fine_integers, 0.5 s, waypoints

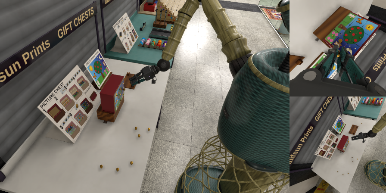R 664 -398 198, 85 16 -50, 42 36 83, 9. Base. Camera 621 647 987, -3 -75 -66, -100 0 5
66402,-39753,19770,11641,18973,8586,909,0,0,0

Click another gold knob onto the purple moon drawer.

67249,-36714,20431,13020,14898,9589,12,2,3,-3
